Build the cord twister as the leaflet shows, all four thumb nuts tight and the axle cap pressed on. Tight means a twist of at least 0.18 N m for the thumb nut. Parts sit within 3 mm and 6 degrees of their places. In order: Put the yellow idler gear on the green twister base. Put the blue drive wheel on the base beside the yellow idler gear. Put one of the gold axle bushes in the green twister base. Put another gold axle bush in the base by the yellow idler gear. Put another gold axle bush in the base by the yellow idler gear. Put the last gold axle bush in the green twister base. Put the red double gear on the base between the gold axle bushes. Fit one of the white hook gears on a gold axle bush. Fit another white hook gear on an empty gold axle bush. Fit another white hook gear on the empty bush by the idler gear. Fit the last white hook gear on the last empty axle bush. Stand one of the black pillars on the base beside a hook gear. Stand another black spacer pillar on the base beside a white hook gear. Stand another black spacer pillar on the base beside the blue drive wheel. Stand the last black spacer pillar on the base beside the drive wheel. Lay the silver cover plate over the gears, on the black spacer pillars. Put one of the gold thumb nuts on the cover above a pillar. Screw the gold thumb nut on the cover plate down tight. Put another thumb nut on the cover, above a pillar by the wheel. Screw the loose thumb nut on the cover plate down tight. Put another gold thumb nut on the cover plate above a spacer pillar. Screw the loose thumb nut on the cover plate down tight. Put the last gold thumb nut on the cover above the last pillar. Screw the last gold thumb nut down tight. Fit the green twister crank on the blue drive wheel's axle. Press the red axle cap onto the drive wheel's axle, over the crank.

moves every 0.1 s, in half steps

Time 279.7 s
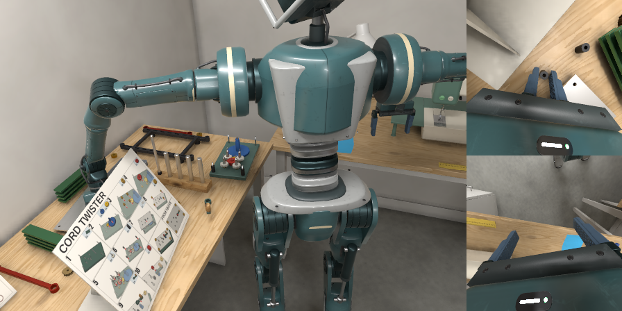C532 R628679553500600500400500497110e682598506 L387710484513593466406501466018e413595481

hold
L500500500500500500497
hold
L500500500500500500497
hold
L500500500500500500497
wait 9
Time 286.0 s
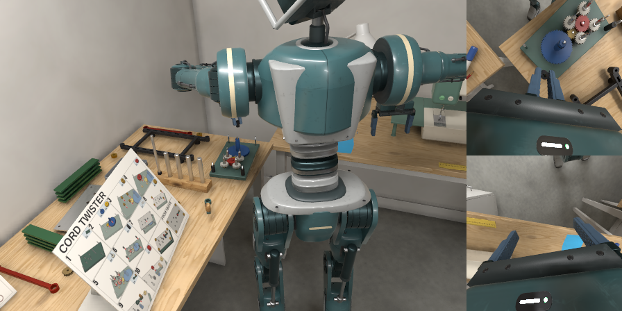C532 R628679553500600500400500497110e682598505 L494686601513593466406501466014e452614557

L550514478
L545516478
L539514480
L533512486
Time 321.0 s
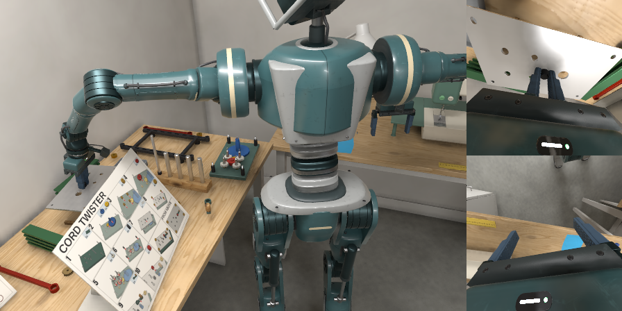C532 R628679553500600500400500497110e682599505 L362685510482598504481501402015e417585470

hold
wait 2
L501496501
hold
hold
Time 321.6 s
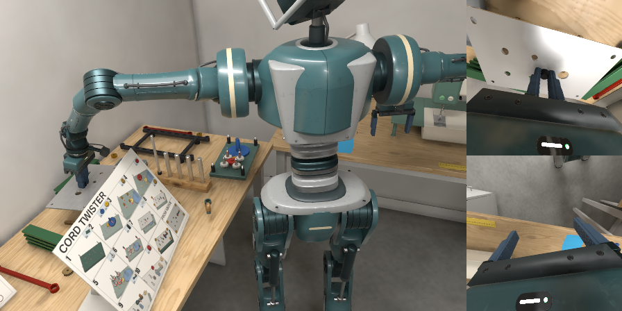C532 R628679553500600500400500497110e682599505 L362684510482598504481501402015e417584470

hold
L501496504
L501496510
L505496517500502500500
L508496523
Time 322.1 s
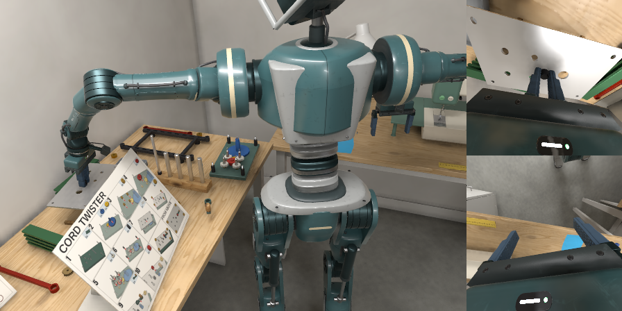C532 R628679553500600500400500497110e682599505 L362684512482598504480501402015e416585471

L511496530500502500500
L513494537500504500500
L514494544
L516494553501504501500
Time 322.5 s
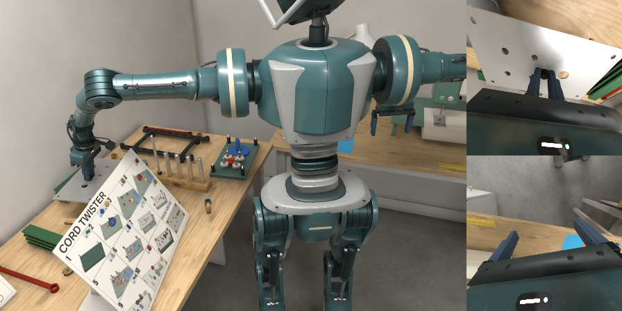C532 R628679553500600500400500497110e682599505 L365684520483598504478500402015e415586474

L519492559501504501500
L521492565501504499500
L524492570501506499500
L522492575500506500500
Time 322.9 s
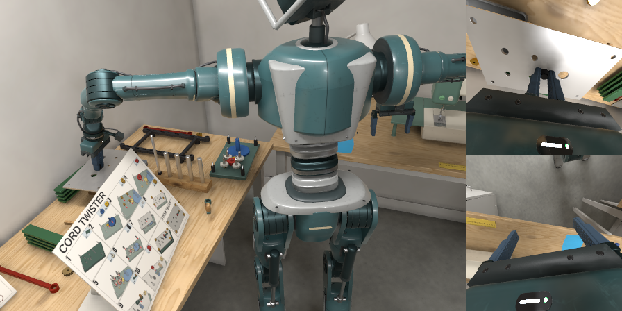C532 R628679553500600500400500497110e682599505 L369683534483598506475501403015e414588479

L525492575500506500500
L527492576500506500500
L528492575501506501500
L532492576503506500500
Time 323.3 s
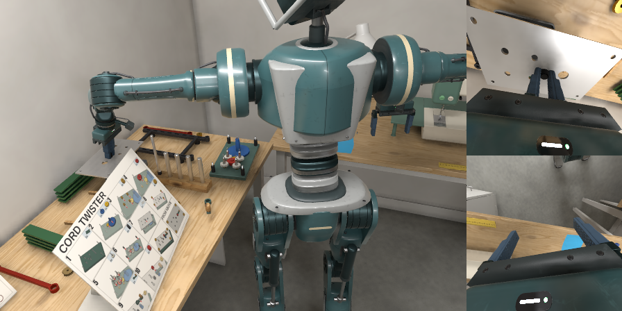C532 R628679553500600500400500497110e682599505 L375682551483598506470501405015e413594488

L535494574501508499500
L535494571500508500500
L540494570501508501500
L541494568501508501500
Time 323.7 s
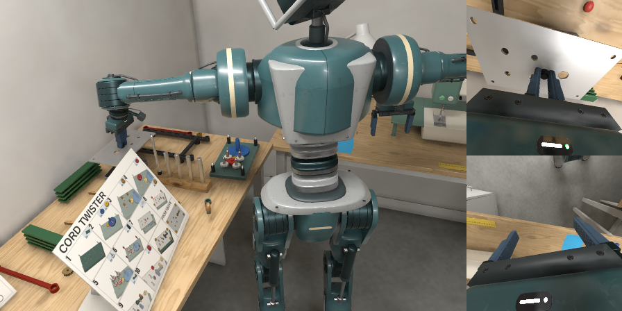C532 R628679553500600500400500497110e682599505 L383681567483598507465501406015e413599497

L544494571500508500500
L541494568500508500500
L545496564501516499500
L553496557501524499500e508508539
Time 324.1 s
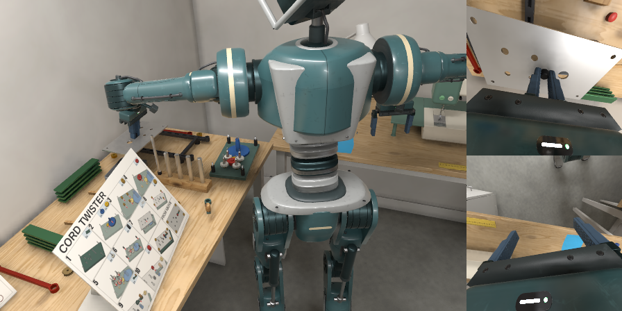C532 R628679553500600500400500497110e682599505 L393681582484598509457501410015e415604507

L552496545501530501500
L549494536501534501500
L546496523500534500500
L543496517500534500500
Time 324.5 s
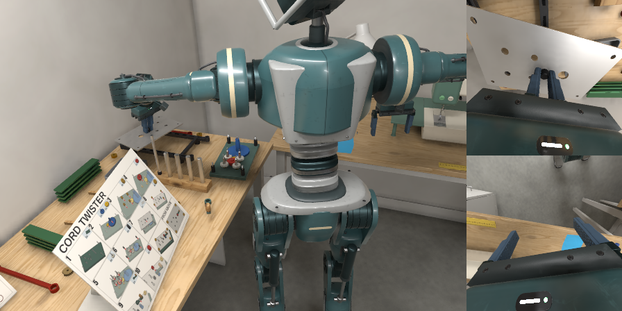C532 R628679553500600500400500497110e682599505 L404680590486598512436501423015e416605512

L540496514500534500500
L539498513500534500500
L538498509500534500500
L539496507500534500500
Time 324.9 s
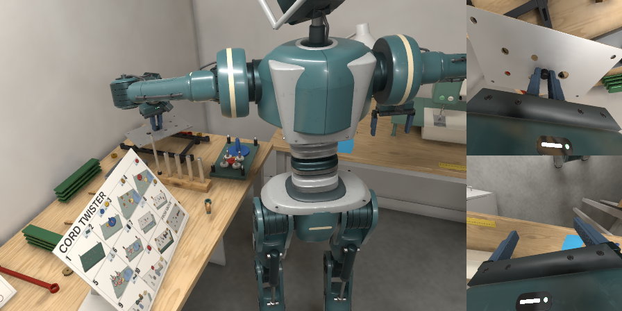C532 R628679553500600500400500497110e682599505 L412681593490598515418500443015e416606513

L539496507501534499500
L538496509501534499500
L538496509499536499500
L539496510500536500500
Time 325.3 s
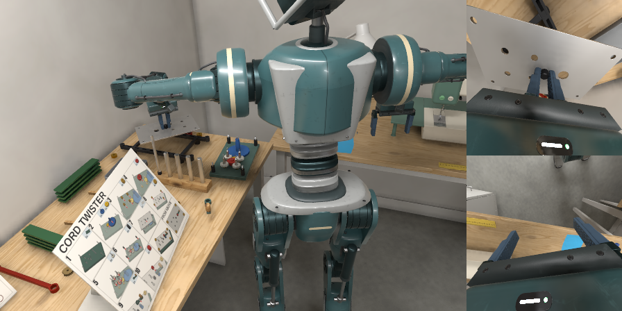C532 R628679553500600500400500497110e682599505 L421680595495598518406501467015e417606513

L539496507500534500500
L538496503500534500500
L540496502500534500500
L541496500500534500500
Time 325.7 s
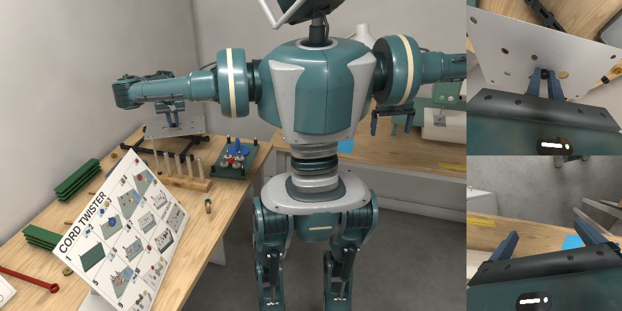C532 R628679553500600500400500497110e682599505 L430680596500598518400501494015e417607515

L541496497500534500500e501494507
L543498496500534500500
L540496496500534500500
L538496495500534500500
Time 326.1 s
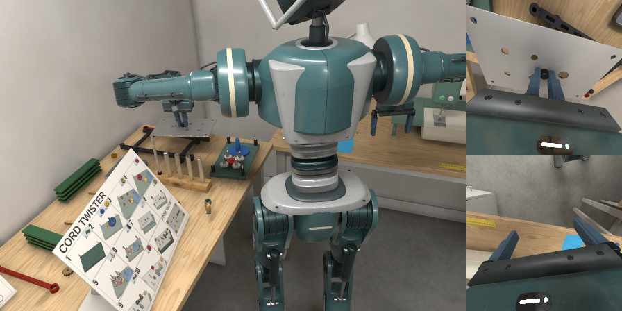C532 R628679553500600500400500497110e682599505 L439680595504598517402501520015e417607516

L537494493500534500500
L536494489500534500500
L537496485501534499500
L539496483501534499500
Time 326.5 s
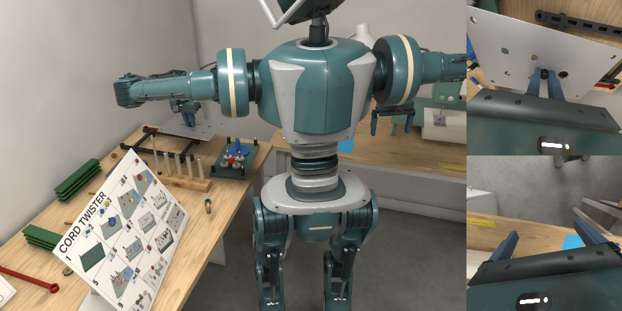C532 R628679553500600500400500497110e682599505 L447680593509598516411501546015e417607516

L539496483500534500500
L539496483500534500500
L540496482500534500500
L540498482499534499500
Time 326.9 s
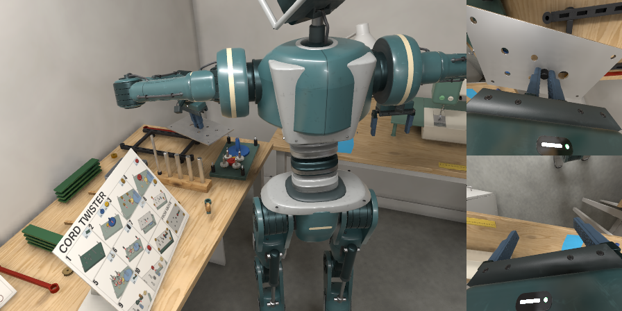C532 R628679553500600500400500497110e682599505 L456679589513598513426501568015e418607516

L540498482499534499500
L539498483500536500500
L536498483500534500500
L536498483500534500500
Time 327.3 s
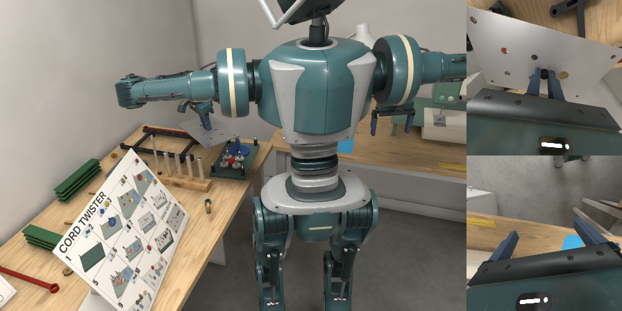C532 R628679553500600500400500497110e682599505 L464680585516598509447501585015e418608517

L538498482500534500500
L539496483500534500500e504498513
L538498482500534500500e505498514
L538498482500534500500
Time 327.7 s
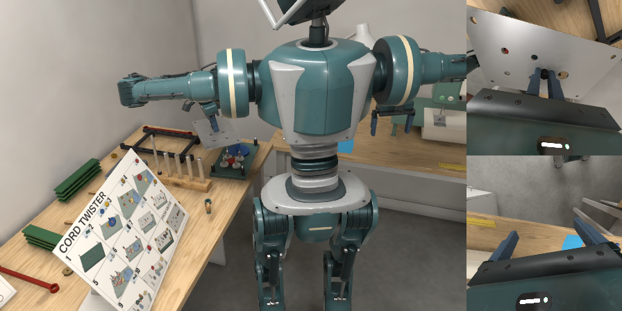C532 R628679553500600500400500497110e682599505 L472680581518598504472501596015e419608520

L536498480500534500500
L535496482500532500500
L532498484500530500500
L529498487500528500500
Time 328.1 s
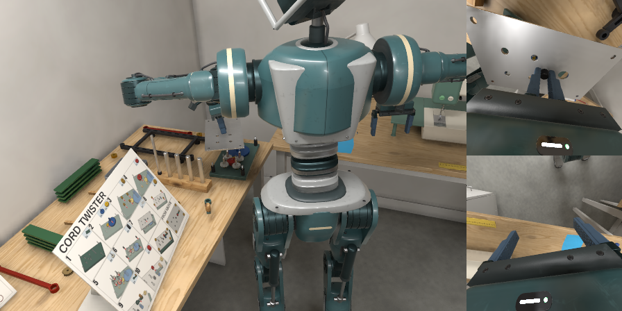C532 R628679553500600500400500497110e682599505 L480680577518598500497501600015e421610523

L526500487499524499500
L525502488500522497500
L522502491501520499500
L519502491500518500500
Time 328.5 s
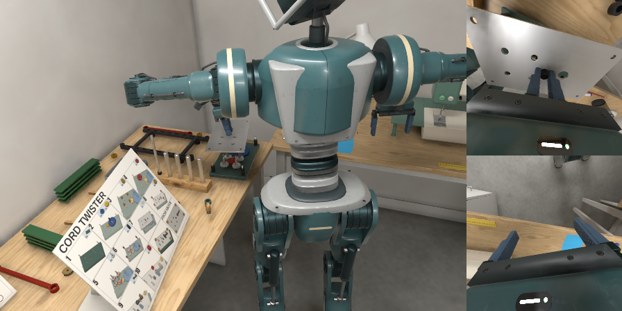C532 R628679553500600500400500497110e682599505 L485681574519598497514500599015e422611525

L516504491500516500500
L514506492500514500500
L510510493500510500500
L507514496500506500500
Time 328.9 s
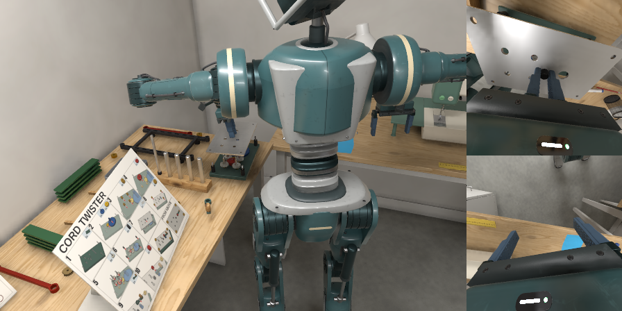C532 R628679553500600500400500497110e682599505 L488683573518598495525501597015e423613527

L504512499500504500500
L501506499
hold
L500498500
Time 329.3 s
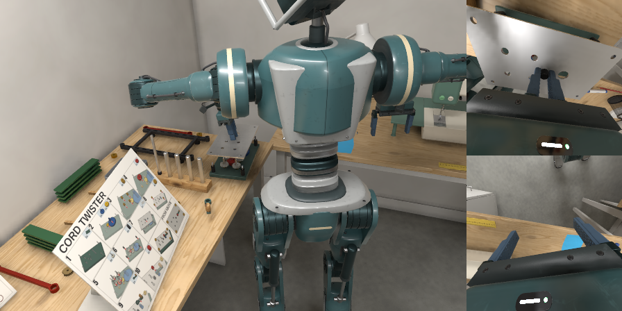C532 R628679553500600500400500497110e682599505 L489685572518598494527501596015e424614528

L500498500
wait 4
L500500500
L500504500
L501508501
L501508501
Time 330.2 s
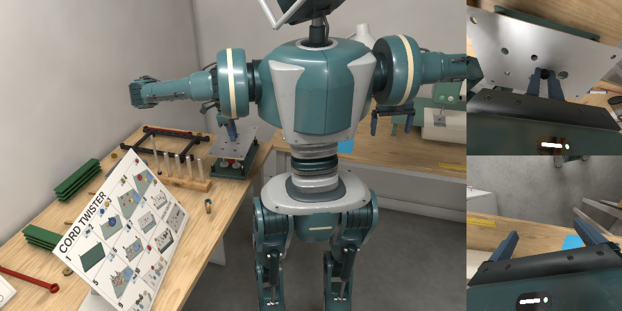C532 R628679553500600500400500497110e682599505 L489686573518598494527501596015e424614528

L500506500
L500506500
L501506499
L501506499
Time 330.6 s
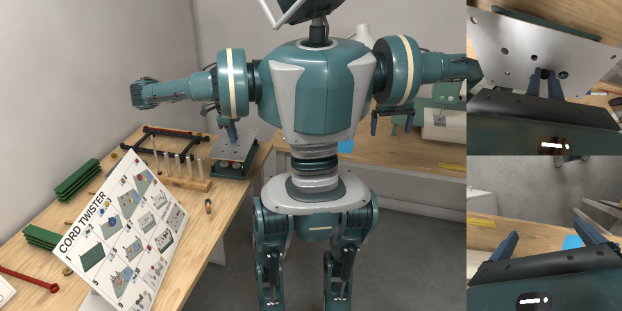C532 R628679553500600500400500497110e682599505 L489689573518598494527501596015e425615528

L500506500
L499506501
L500506500
L500506500
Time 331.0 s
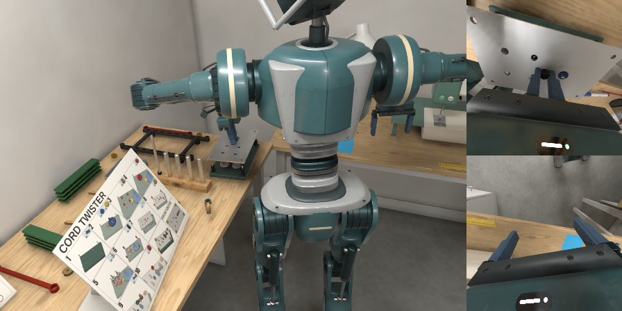C532 R628679553500600500400500497110e682599505 L489690573518598494527501596015e425616528

L500506500
L499506499
L499508499
L500508500
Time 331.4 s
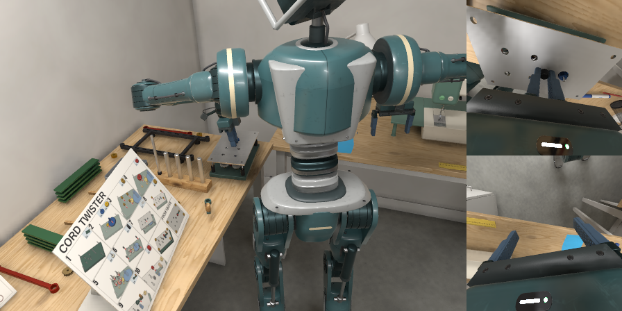C532 R628679553500600500400500497110e682599505 L489693573518598494527501596015e425617528

L503504500
L501500499
hold
hold
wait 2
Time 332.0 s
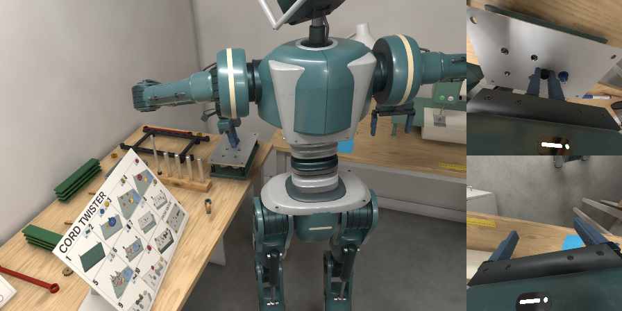C532 R628679553500600500400500497110e682599505 L489694572518598494527501596015e426617528

L500498500
L499500501
hold
L500500500
L501502499
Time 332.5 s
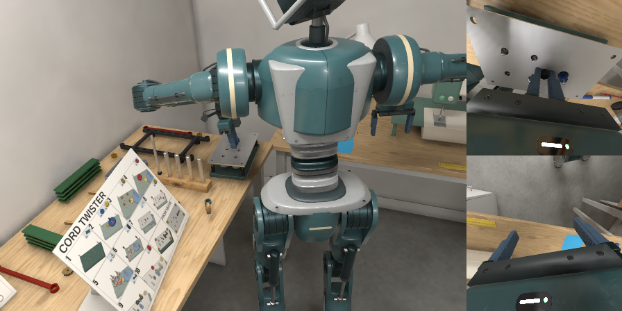C532 R628679553500600500400500497110e682599505 L489694573518598494527501596015e426617528

hold
L500500500e501494504
L500500500
L500500500
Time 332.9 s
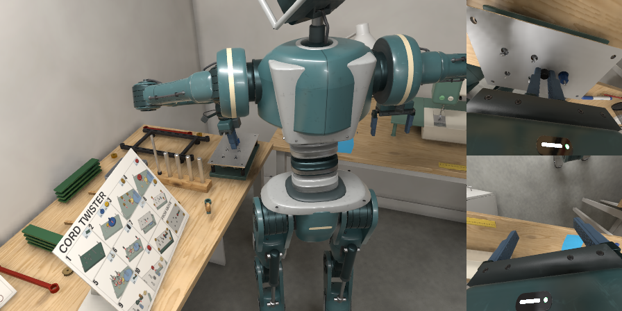C532 R628679553500600500400500497110e682599505 L489695573518598494527501596015e426617529

L500504500
L500506500
L501508499
L501506499
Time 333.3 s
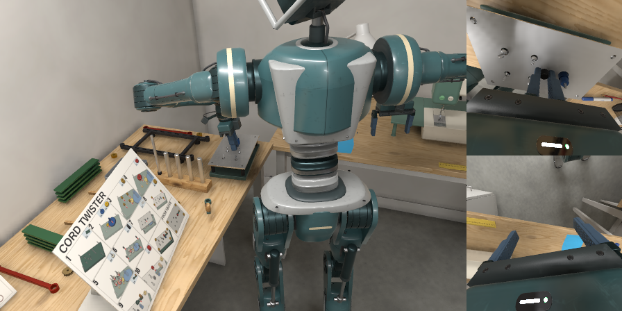C532 R628679553500600500400500497110e682599505 L489697572518598494527501596015e426618529

L500506500
L500506500
L499504499
L500502500
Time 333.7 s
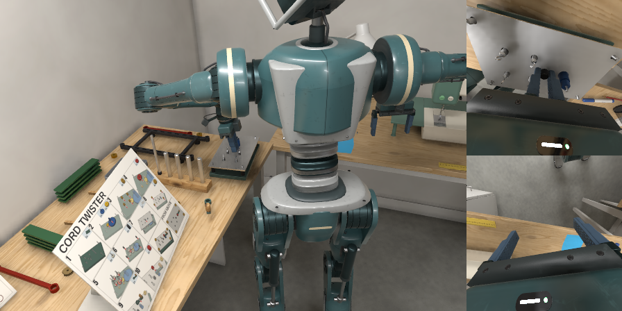C532 R628679553500600500400500497110e682599505 L489699572518598494527501596015e426618529

L500502500
hold
hold
L499500499500500500514
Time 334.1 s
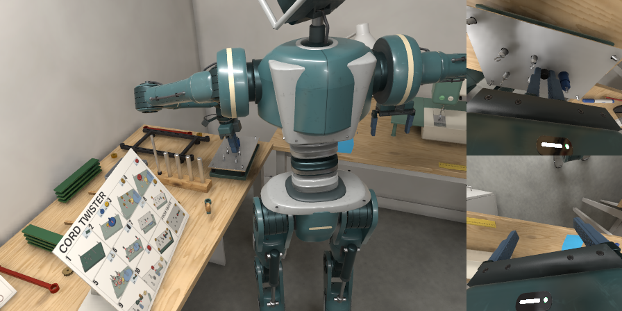C532 R628679553500600500400500497110e682599505 L489699572518598495527500596016e427619529

L499500499500500500505
hold
hold
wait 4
L501494501
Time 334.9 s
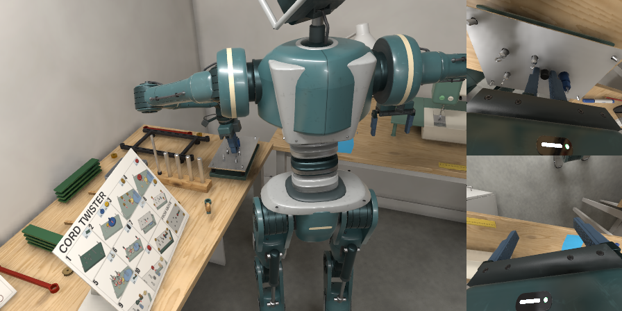C532 R628679553500600500400500497110e682599505 L489699572518598494527501596020e426619529

L501486501
L500474500
L500464500
L500452503500498500500
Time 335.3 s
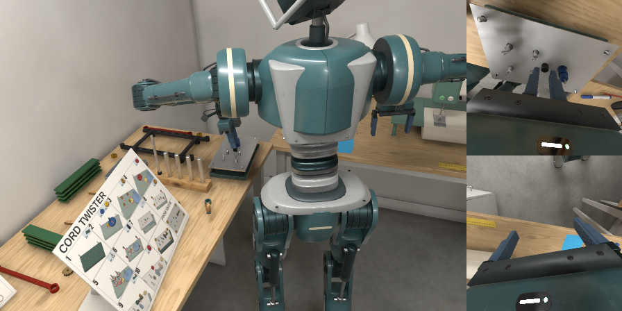C532 R628679553500600500400500497110e682599505 L489692572518598495526500596020e426617529

L498442507499494501500
L485444519500486503500
L476452533500474503500
L469472540500468503500
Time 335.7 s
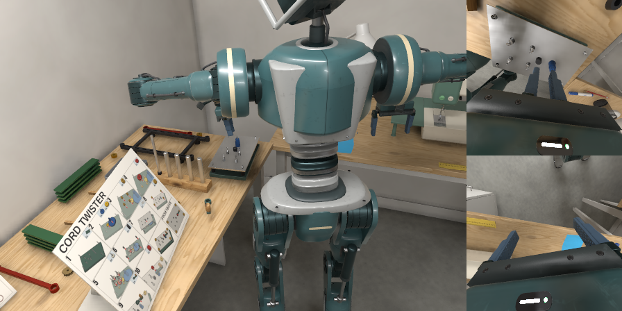C532 R628679553500600500400500497110e682599505 L485681578517599497512501599020e424612528

L466490542500466503500
L466498542500466506500
L468500543500466506500
L470502544501466504500
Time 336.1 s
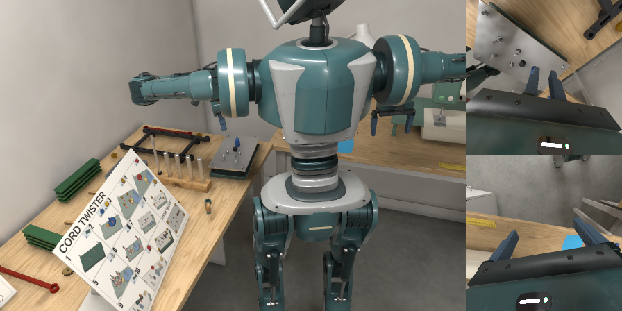C532 R628679553500600500400500497110e682599505 L478681587514599501486501599020e424612529

L468502543500468503500e507494513
L467502541498468504500
L467500541500466506500
L469500540498466504500
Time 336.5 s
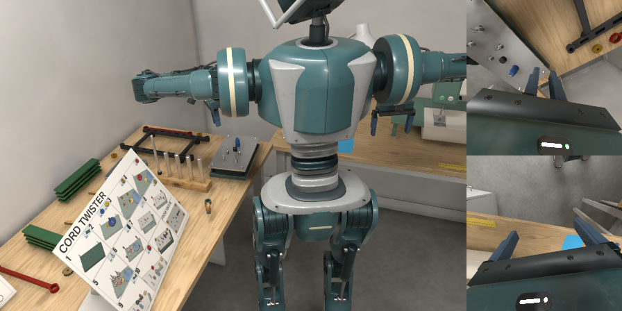C532 R628679553500600500400500497110e682598505 L471681596510599503461501592020e426611532

L466500540500466503500
L466500540498466504500
L469500540498466504500
L470500541498466504500
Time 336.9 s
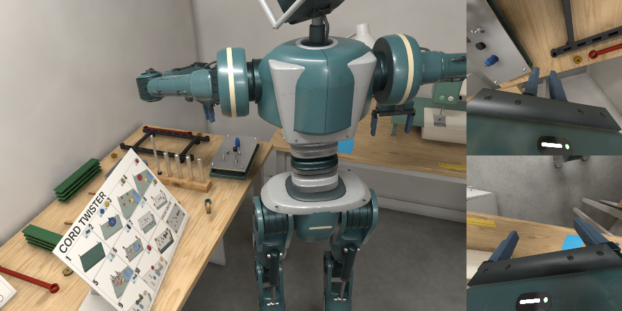C532 R628679553500600500400500497110e682598505 L464681605507600504438501579020e429612536

L469500540498466504500
L466500540497466503500
L466498540497466503500
L467498541498466504500
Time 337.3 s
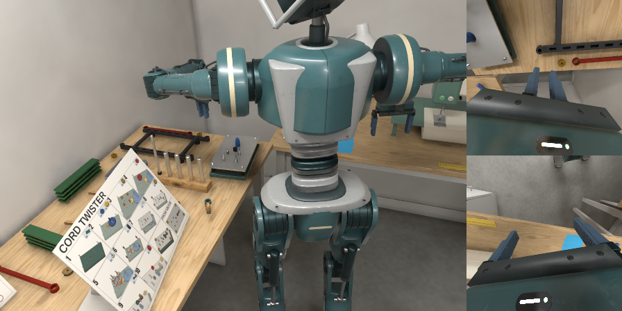C532 R628679553500600500400500497110e682598505 L457681614504600503420501560020e433613541

L470502541498466504500
L469508540497466503500
L469514537497468503500
L475528531499472501500
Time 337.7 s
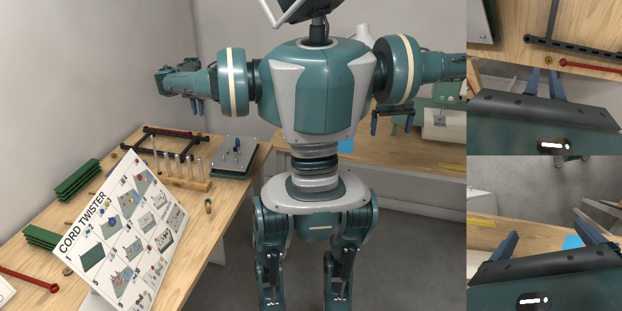C532 R628679553500600500400500497110e682598505 L450683623501600501407501538020e441614549

L481540526499478501500
L488542514499488501500
L494540505
L497530503501498501500
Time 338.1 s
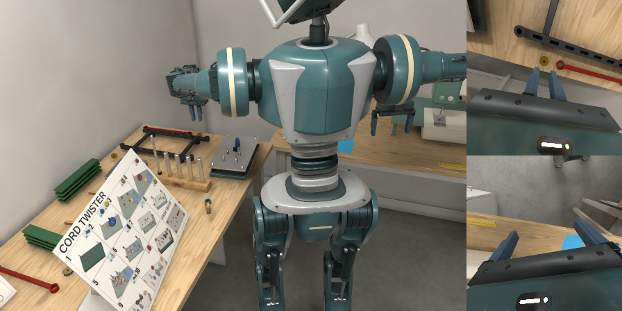C532 R628679553500600500400500497110e682598505 L448692626501600500405501530020e449618553

L501520501
hold
hold
hold
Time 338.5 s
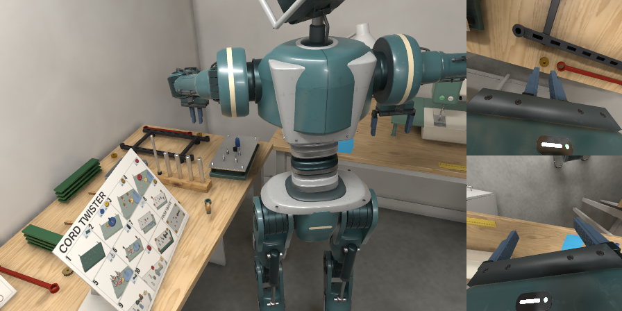C532 R628679553500600500400500497110e682598505 L448694626501600500404500530020e450619554

R500504500e500506500 L499504499e496500501
R500518500e500520500 L500518500e496512501
R500532500e500534500 L500534500e499532501
R500538500e501542499 L500540500e500540500
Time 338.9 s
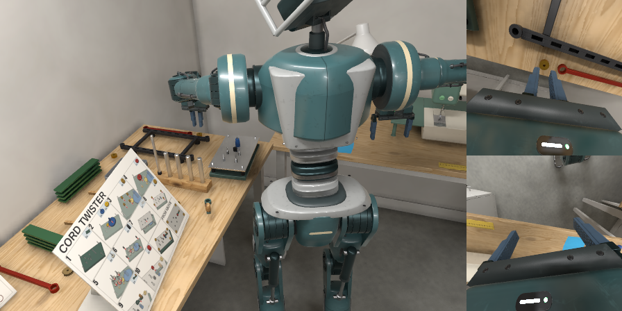C532 R628684553500600500400500497110e682602506 L448699626501600500404500530020e450622554

R500538500e501538499 L500536500e500538500
R500526500e500526500 L499522501e500524500
L500510500
hold
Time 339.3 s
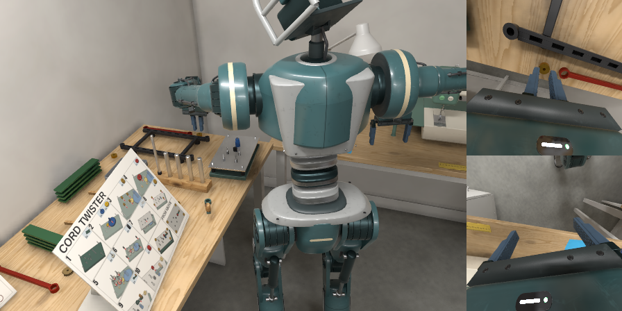C532 R628688553500600500400500497110e682608505 L448703626501600500404500530020e450628554

L500500500
hold
hold
L500500500500500500513
L500502500500502500500
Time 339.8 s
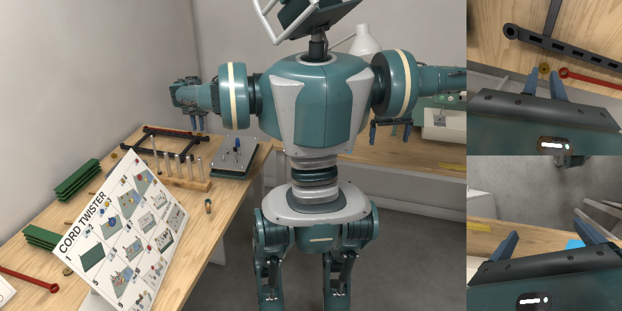C532 R628688553500600500400500497110e682608505 L448703626501600500405500530028e450628554

L500506500
L500510500500502500500
L500510500
L501510501500504500500
